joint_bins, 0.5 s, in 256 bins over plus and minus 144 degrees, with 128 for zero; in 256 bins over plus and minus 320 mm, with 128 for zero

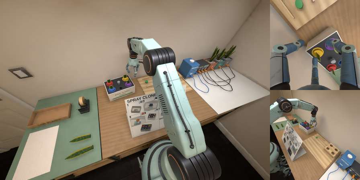R joints 0 50 53 1 72 -120, 664 -2 183, 2 1 -100, -49 87 0, 65, tips 0 -41 146, 36 20 146, -35 20 146. Torso joints 322. Base. Head -18 50. Camera 41 186 709, 61 -20 -77, -31 -95 0

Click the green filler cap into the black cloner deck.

136 133 130 129 122 118 117 128 128 128 128 128 128 128 128 128 128 128 128 128 128 128
